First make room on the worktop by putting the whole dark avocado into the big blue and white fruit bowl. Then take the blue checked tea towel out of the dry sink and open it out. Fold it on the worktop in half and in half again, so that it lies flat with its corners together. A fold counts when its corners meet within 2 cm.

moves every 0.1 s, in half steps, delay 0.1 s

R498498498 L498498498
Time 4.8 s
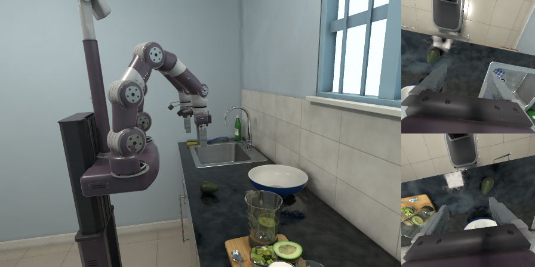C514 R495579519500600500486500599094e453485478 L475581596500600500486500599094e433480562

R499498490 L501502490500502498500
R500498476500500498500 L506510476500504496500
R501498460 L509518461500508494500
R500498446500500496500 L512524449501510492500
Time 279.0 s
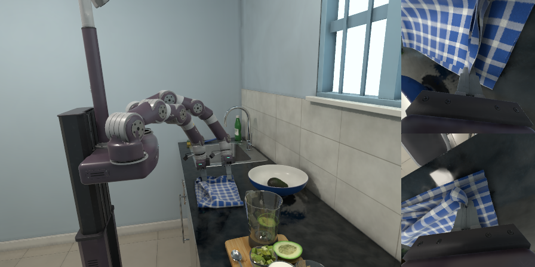C514 R496650574512599502510497599004e465546527 L530652577505590457487544589004e486547582

hold
hold
R498498502502500500514
R499496510504500500519
R499496512506500500500
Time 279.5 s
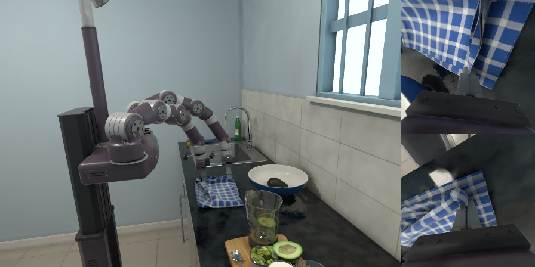C514 R496650575512599503510496599020e465546527 L530652577506590457487544589004e486547582

R499496510508500501512
R499496510508500499500
R499496510506498499512
R499496510506498500500
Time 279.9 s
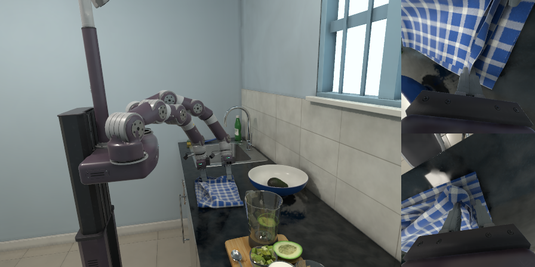C514 R496649578513599508510491599046e465546527 L530652577506590457487544589004e486547582

R499496508506500500512
R499496508506500500500
R499498510506500500511
R499498512508500499500
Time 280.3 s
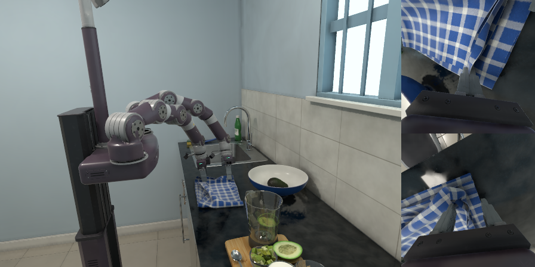C514 R496649581512599512509487599070e466546527 L530652577506590457487544589004e486547582

R499496510
R500496504504498500500
hold
hold
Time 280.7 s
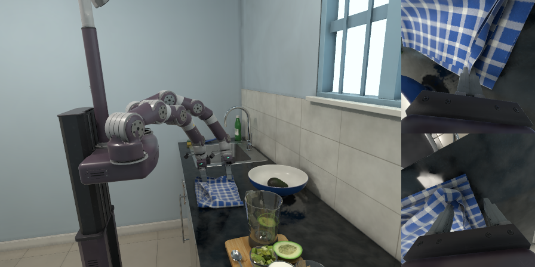C514 R496649583512598516508483598070e466547526 L530652577506590457487544589004e486547582

hold
R497494494500498500500
R495492492498494500500
R491490489498490500500
R489488487498486500500
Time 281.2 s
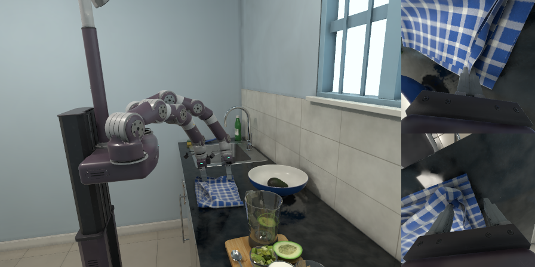C514 R496648582512598516506484598070e466545526 L530652577506590457487544589004e486547582

R485490487498482498500
R481494486498478500500
R475498486498476500500
R473498488498476500500
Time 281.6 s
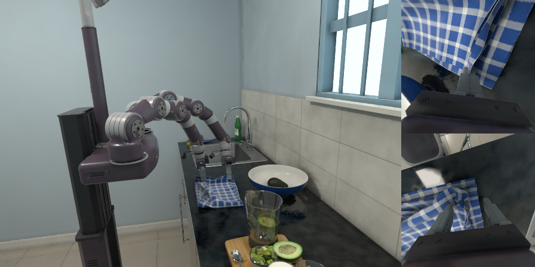C514 R493647580510598516492485599070e465541526 L530652577506590457487544589004e486547582

R473500490496476500500
R477502492496478500503
R482506495498486500500
R488508497500492500495
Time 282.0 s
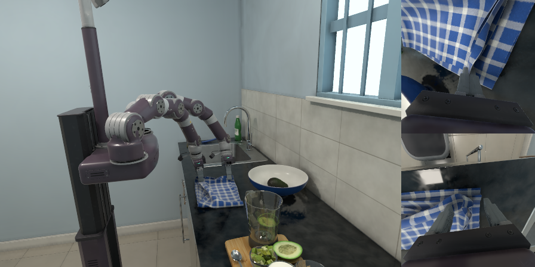C514 R488647578508599515474487596073e463539526 L530652577506590457487544589004e486547582

R492506499
R496504502
R498502500
R498500498
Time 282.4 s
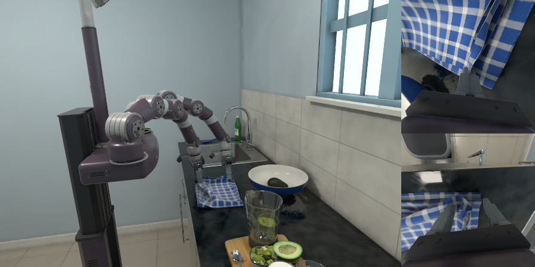C514 R486649578507599515471487595068e463540527 L530652577506590457487544589004e486547582

hold
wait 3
R498498498500500500489
hold
hold
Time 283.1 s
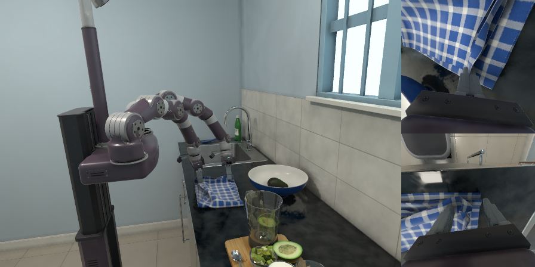C514 R486649578507599515471487595067e463541527 L530652577506590457487544589004e486547582

hold
R498498498500500500488
hold
R498500496
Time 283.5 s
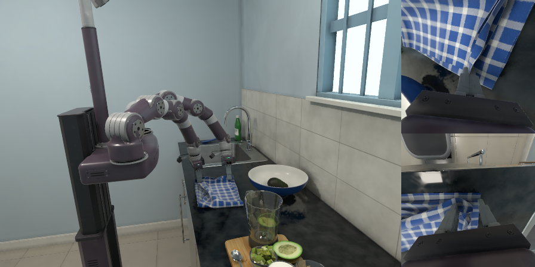C514 R486649578507599515471488595045e463541527 L530652577506590457487544589004e486547582

hold
R498498498500500500489
R498498498
hold
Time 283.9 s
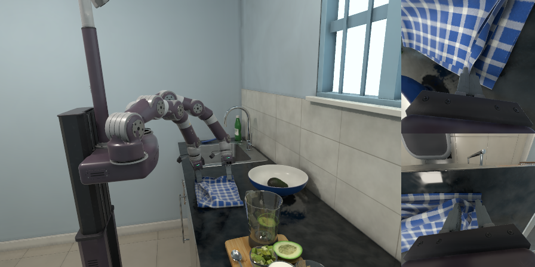C514 R486650578507599515471488595034e463541527 L530652577506590457487544589004e486547582

hold
R498498498500500500489
R498500498
hold
